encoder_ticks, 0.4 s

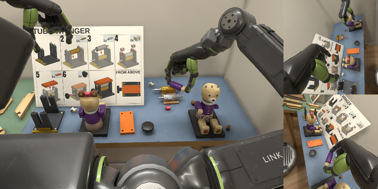R joints 134 81 -114 103 125 -78 -21, 390 -332 184, -16 13 -98, 66 75 -1, 31, tips 15 15 125, 16 76 125, 6 45 62, -10 42 56, -22 42 51. L joints 136 31 -95 100 121 -66 18, 389 1 321, 0 0 -100, -57 82 0, 43, tips 15 -7 124, 15 -86 125, 6 -43 74, -10 -41 65, -21 -39 60. Torso joints 284. Camera -109 -205 546, 78 -3 -62, -4 -100 0
3571,2966,748,3215,3475,1160,1805,31,15,15,125,16,76,125,6,45,62,-10,42,56,-22,42,51,3593,2397,972,3183,3428,1300,2254,43,15,-7,124,15,-86,125,6,-43,74,-10,-41,65,-21,-39,60,284

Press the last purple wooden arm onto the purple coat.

3616,3065,795,3248,3359,1105,1937,16,17,38,121,18,53,120,6,45,62,-11,42,56,-21,41,51,3593,2398,972,3184,3428,1300,2254,43,15,-7,124,15,-87,125,6,-44,74,-10,-41,65,-21,-39,59,284
